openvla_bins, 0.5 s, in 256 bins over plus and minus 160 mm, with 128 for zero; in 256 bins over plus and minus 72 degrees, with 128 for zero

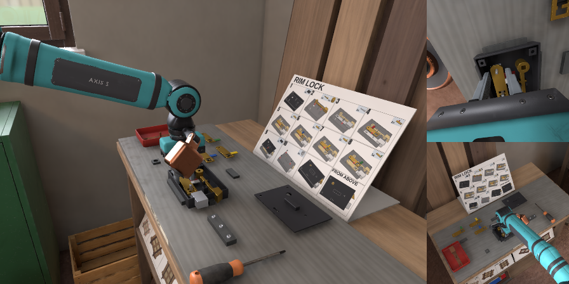R -81 97 849, 0 91 41, 90 -18 39, 33. Camera 478, 0 -91 -41

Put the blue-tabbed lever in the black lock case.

128 116 123 128 128 128 85
